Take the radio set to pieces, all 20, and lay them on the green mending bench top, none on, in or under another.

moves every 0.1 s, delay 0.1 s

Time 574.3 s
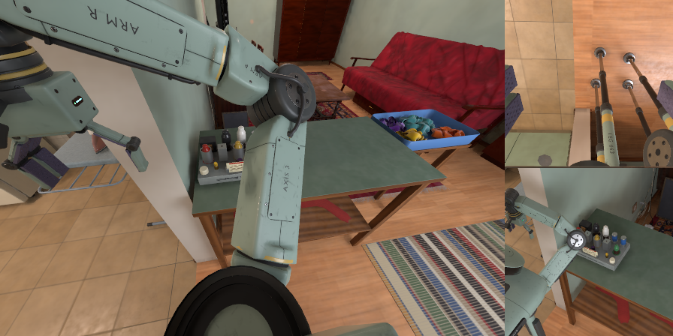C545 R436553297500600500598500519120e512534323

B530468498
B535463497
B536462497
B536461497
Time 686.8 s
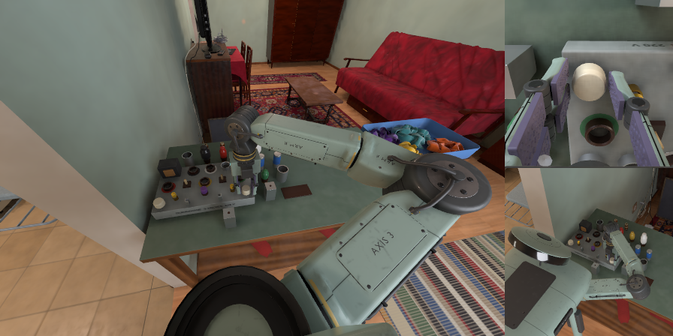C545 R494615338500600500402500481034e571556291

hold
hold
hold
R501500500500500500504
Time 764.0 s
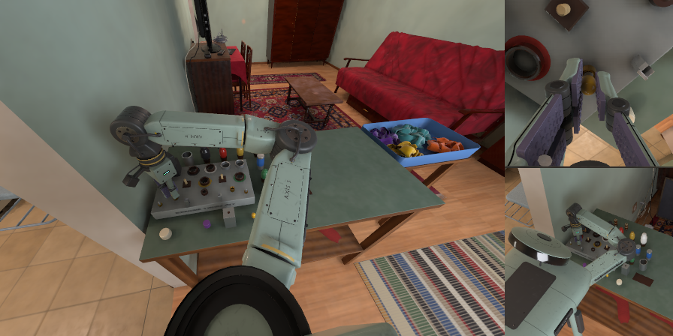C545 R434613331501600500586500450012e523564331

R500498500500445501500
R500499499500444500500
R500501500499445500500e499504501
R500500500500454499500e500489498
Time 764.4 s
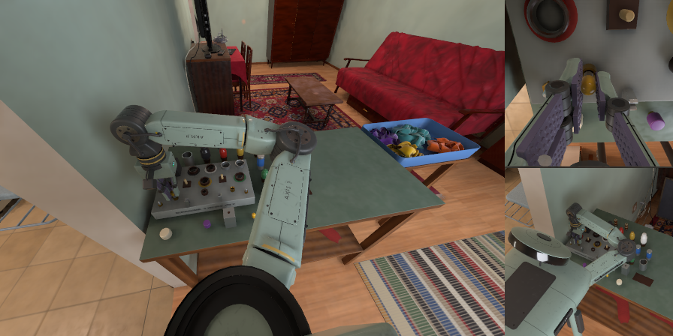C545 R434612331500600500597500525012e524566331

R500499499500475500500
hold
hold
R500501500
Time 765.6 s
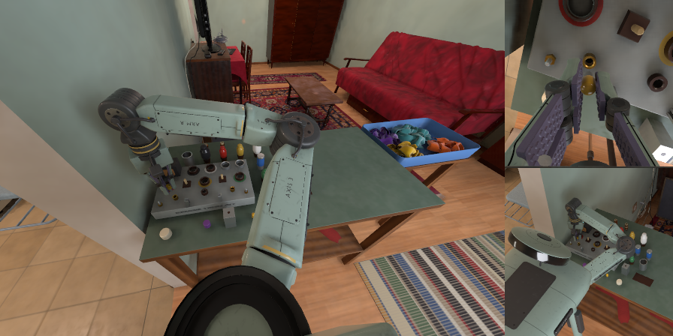C545 R434603331500600500584500554012e523559330

hold
hold
R500499500
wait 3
R505501492
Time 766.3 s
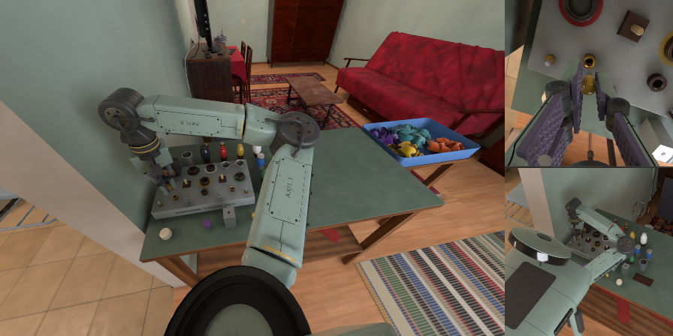C545 R434603331500600500584500554012e523559330

R510502483
R517506471
R521510463
R523519460
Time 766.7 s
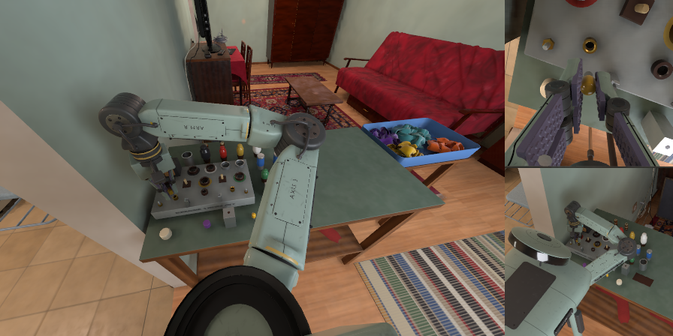C545 R438604325500600500584500554012e527559329

R521526464
R515534473
R510537482
R505531491
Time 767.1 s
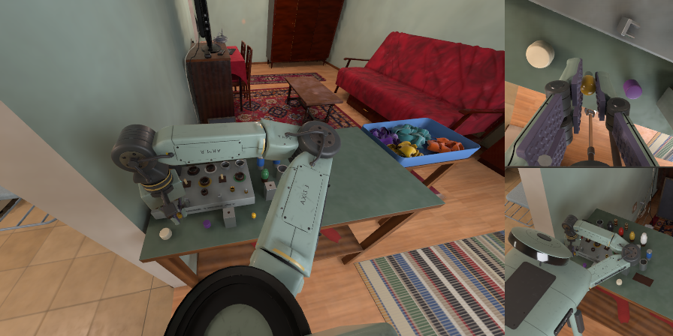C545 R446614310500600501584500554012e535564327

R501520497
R500512500
R500507500
R500504500
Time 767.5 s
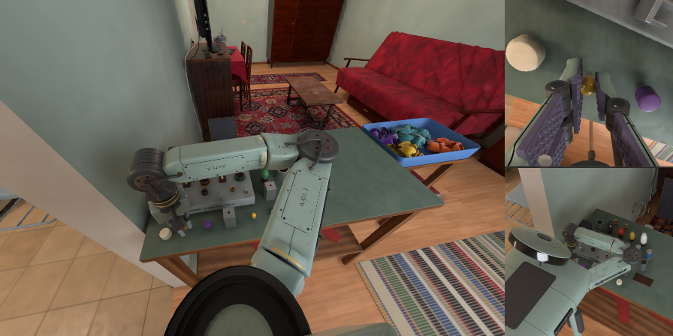C545 R447624308500600500584500554012e536568327

R500502500500500500514
R500500500500500500510
R500500500
hold
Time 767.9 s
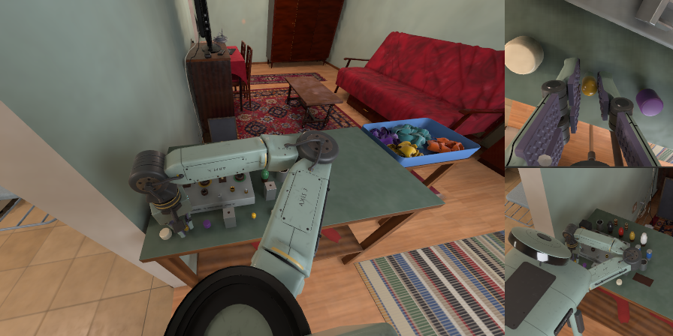C545 R447625308500600500584500554020e536569327

hold
hold
hold
R500498500
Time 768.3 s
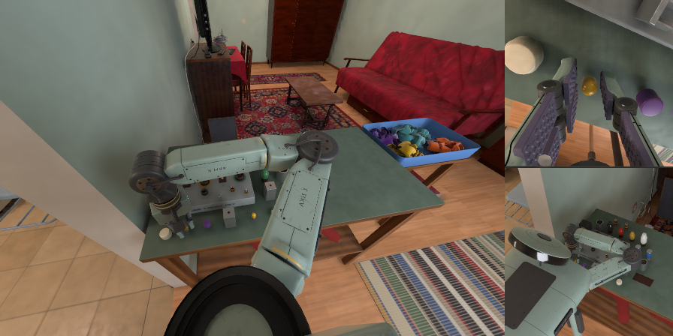C545 R447625308500600500584500554022e536569327

R500489500
R500478500
R502463501
R504453502
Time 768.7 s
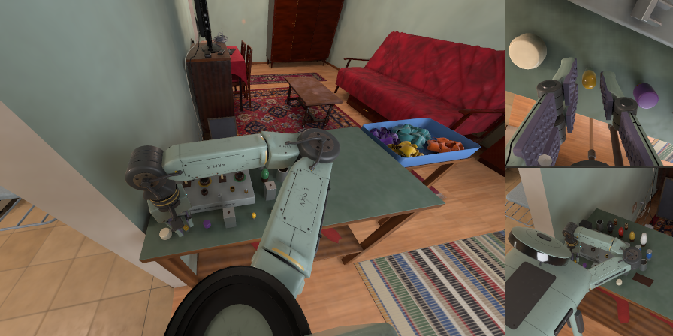C545 R447621308500600500584500554022e536567327

R511448502
R517450503500500499540e515474486
R523451505500500499540e523464476
R525453505500500499540e524469475
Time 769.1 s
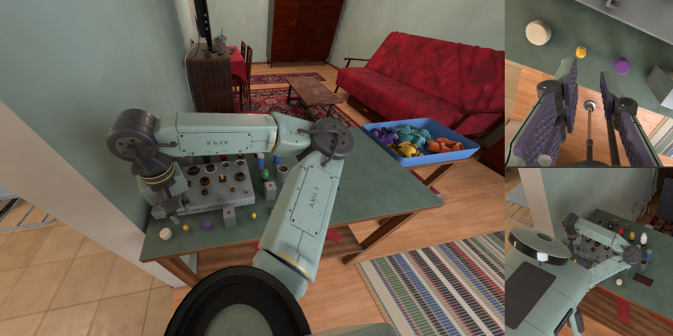C545 R451601309500600500584500554022e539557323

R528454505499500500540e522481477
R528455506499500500540
R529457507500500499539e519483476
R528460506500500499500e519478472
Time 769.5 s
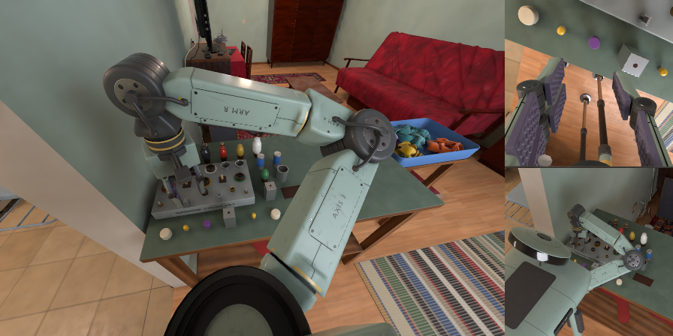C545 R462582311499600500584501554050e549549313

R521471503e513484479
R514481503
R507492502
R502497501
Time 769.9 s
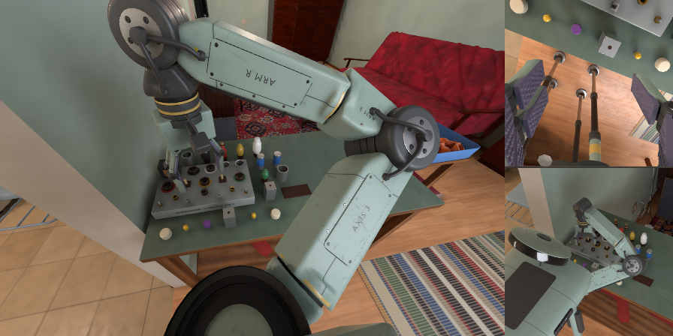C545 R471569313499600500584500554080e554543305

hold
hold
hold
hold
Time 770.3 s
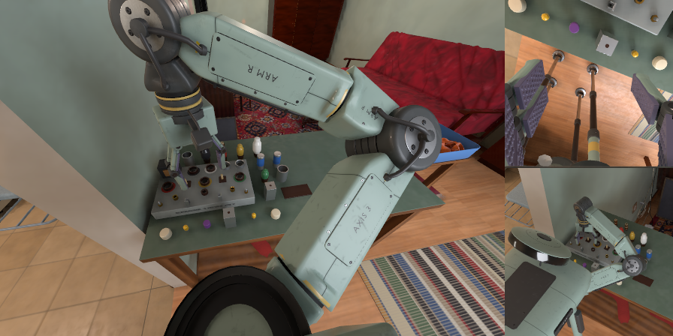C545 R472568313500600500584500554080e555542305

hold
hold
hold
hold
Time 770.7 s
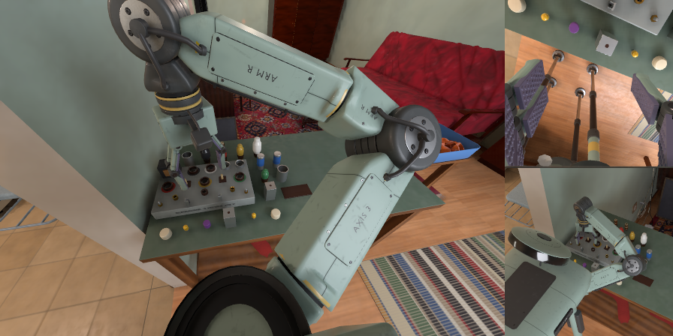C545 R472568313500600500584500554080e554542305

hold
hold
hold
hold
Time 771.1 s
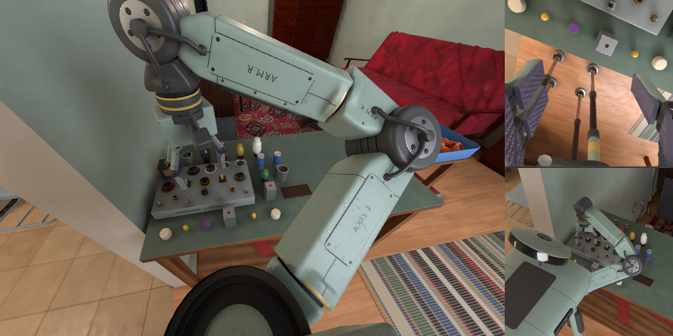C545 R472568313500600500584500554080e554542305

done
